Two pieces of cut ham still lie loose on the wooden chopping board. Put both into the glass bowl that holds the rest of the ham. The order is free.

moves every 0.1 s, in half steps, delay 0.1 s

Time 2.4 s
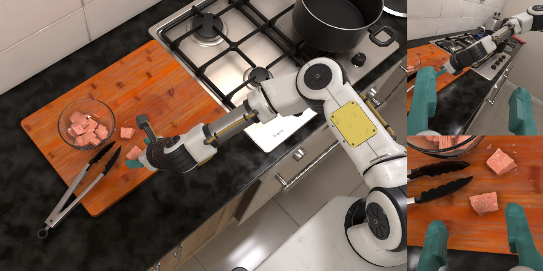C563 R484763365451580534556500583057e574679365 L473694278537507593593491464072e491621219

R500500500
hold
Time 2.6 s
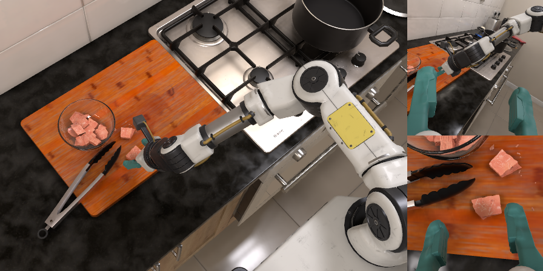C563 R484763365450580534556500583057e574679365 L473694277537507593593491464072e491621219

hold
hold
hold
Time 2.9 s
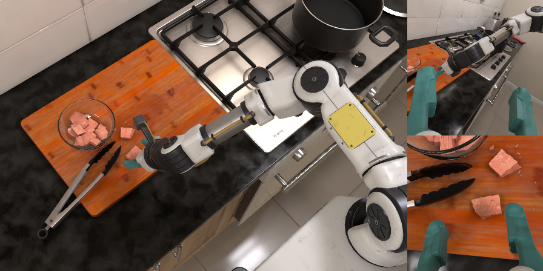C563 R484763365450580534556500583057e574679365 L473694278537507593593491464072e491621219

R503496500
R506496500
hold
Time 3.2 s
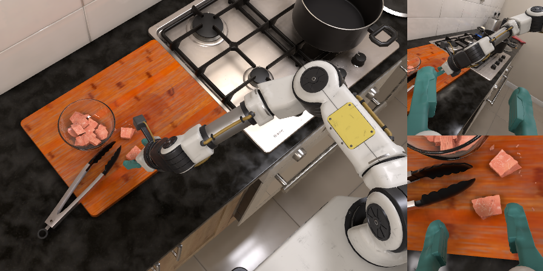C563 R484763365450580534556500583057e574679365 L473694278537506593593491464072e491621219

hold
hold
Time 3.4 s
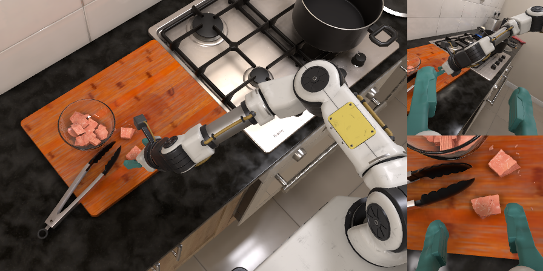C563 R484763365450580534556500583057e574679365 L473694278537507593593491464072e491621219

R496514510500496500500
R490530521500494500500
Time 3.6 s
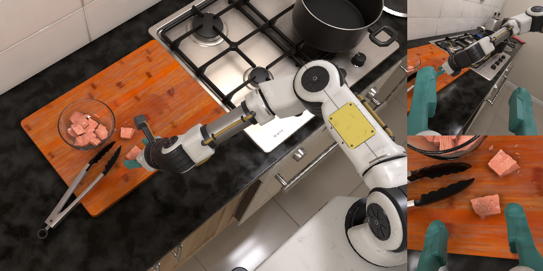C563 R484763366450580534556500583057e574679365 L473694278537507593593491464072e491621219

R489542528500492500500
R489544526500492500500
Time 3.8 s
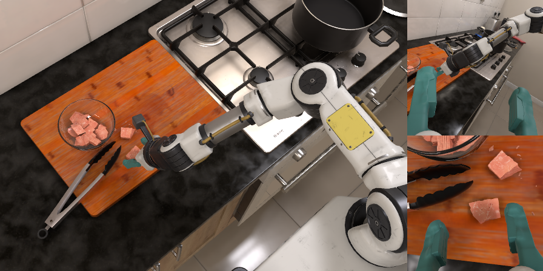C563 R482768369449580532554500584057e572682364 L473694278537507593593491464072e491621219

R493538516
R497528509499498501465
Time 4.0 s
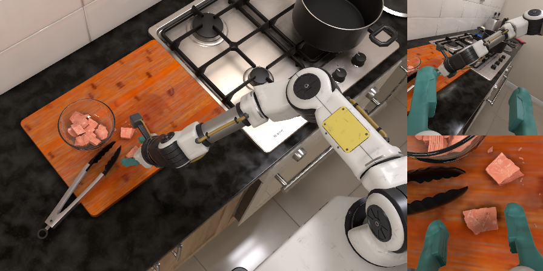C563 R481772371449580531552500586057e571684362 L473694278537507593593491464072e491621219

R500518503
R501508501
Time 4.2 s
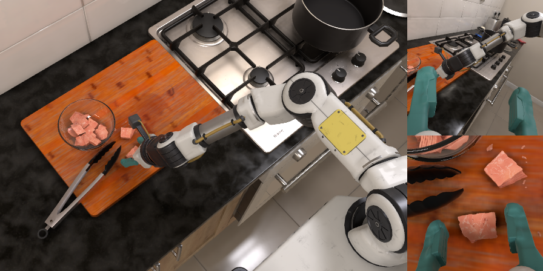C563 R481774371449580531552500586057e570686362 L473694278537507593593491464072e491621219

hold
hold
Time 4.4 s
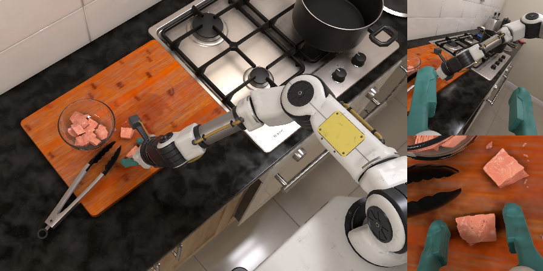C563 R481775372449580531552500586035e570686362 L473694277537507593593491464072e491621219

hold
hold
